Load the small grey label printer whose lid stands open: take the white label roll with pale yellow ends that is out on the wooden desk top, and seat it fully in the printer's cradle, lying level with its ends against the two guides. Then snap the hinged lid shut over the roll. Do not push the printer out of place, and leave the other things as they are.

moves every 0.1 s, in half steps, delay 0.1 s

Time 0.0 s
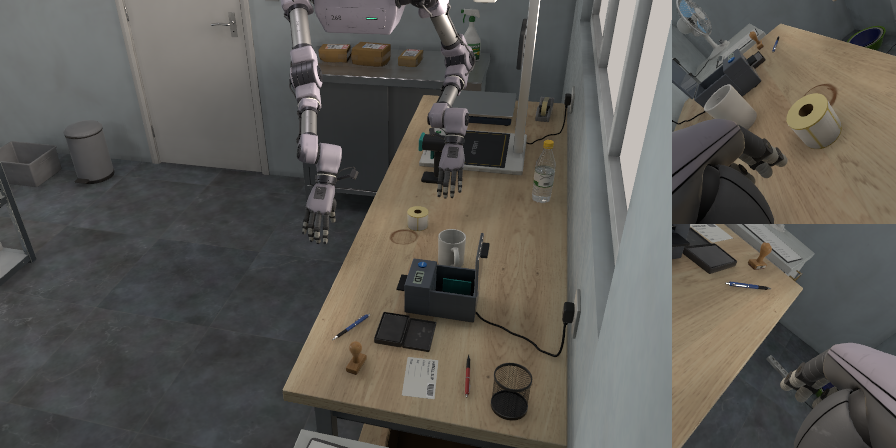C533 R479769661500600500472500404096t515488623i526605624m505606625r484606622l460602603e465681755 L577769721500600500528500596096t515512623i526395624m505394625r484394622l460398603e600696820

hold
Lm500502500
Lm500519499r501511501l500502501
Lm500544485r504542494l505524507
Lm500555462r505563467l511553495
Li500501500m500541456r503551447l512560467
Lm500518469r501523457l507539453
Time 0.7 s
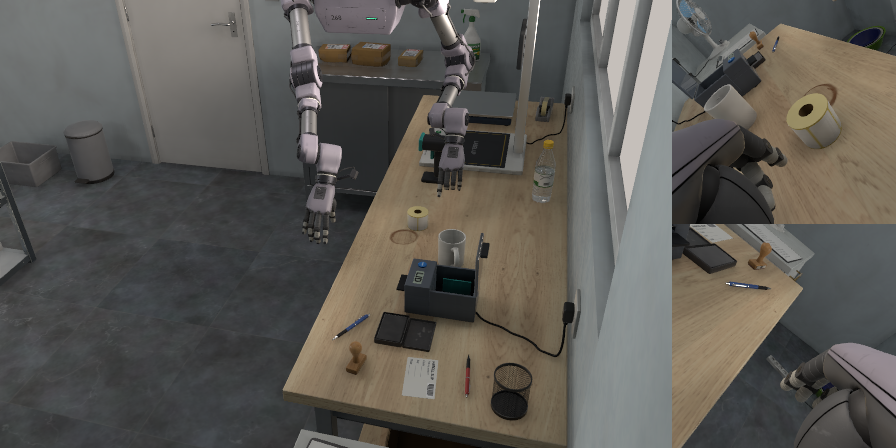C533 R479769661500600500472500404096t515488623i526605624m505606625r484606622l460602603e465681755 L577769721500600500528500596076t515512623i526395624m505447600r489450603l469439606e600696820

Lr500504479l502511466
Li500499500m500501494r500501493l499499485
Li500501501m500500495r500500495l500499494
L498498492502500504500t500497501i499506501r500499496
L496496482504500512500t500495501
